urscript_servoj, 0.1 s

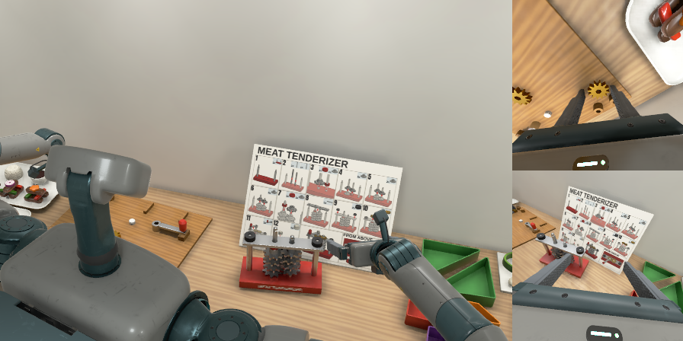R joints 96 77 -99 128 -111 31 -156, 608 -272 228, 65 53 -55, 63 -78 0, 128. L joints 78 79 -93 89 -86 56 -17, 590 590 27, 31 -15 -94, 41 91 0, 62. Torso joints 730. Base. Camera -460 -565 1169, 73 39 -57, 49 -87 2
servoj([1.6715, 1.3383, -1.7310, 2.2310, -1.9389, 0.5487, -2.7291]) # right
rq_move(0) # right
servoj([1.3549, 1.3797, -1.6168, 1.5567, -1.5058, 0.9707, -0.2884]) # left
rq_move(132) # left
set_torso([0.730])
set_base([0.000, 0.000, 0.0000])

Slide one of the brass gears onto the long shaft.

servoj([1.3545, 1.3790, -1.6166, 1.5548, -1.5043, 0.9715, -0.2900]) # left
rq_move(212) # left
set_base([0.000, 0.000, -0.0003])
